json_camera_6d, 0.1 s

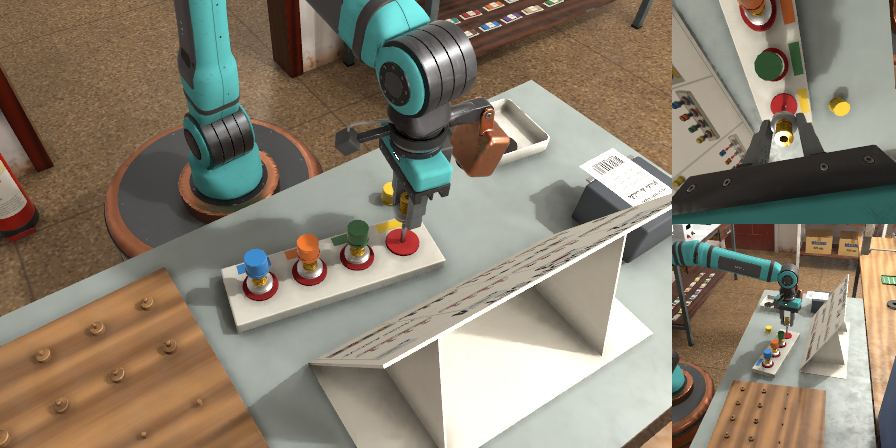R 97 -20 759, 1 65 76, -34 -72 61, 34. Camera 664, -1 -65 -76
{"arm": {"position": [0.097, -0.020, 0.759], "rotation": [-0.940, 0.266, -0.215, -0.342, -0.716, 0.609], "gripper": 0.034}}

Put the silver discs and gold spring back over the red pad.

{"arm": {"position": [0.097, -0.017, 0.763], "rotation": [-0.940, 0.267, -0.215, -0.342, -0.716, 0.608], "gripper": 0.000}}
